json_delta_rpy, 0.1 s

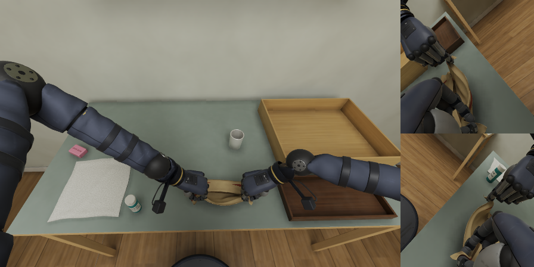R 352 -171 74, -1 2 -100, -11 99 2, 0, tips 16 40 122, 17 54 123, 7 44 63, -10 43 56, -22 42 51. L 354 11 75, 0 -2 -100, 1 100 -2, 0, tips 16 -40 123, 17 -54 124, 7 -45 63, -10 -43 56, -22 -42 51. Base. Head 0 49. Camera 128 0 674, 66 0 -75, 0 -100 0

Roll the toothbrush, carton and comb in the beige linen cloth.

{"right": {"position": {"x": 6.4, "y": -0.1, "z": 3.8}}, "left": {"position": {"x": 6.0, "y": 0.1, "z": 3.1}}}
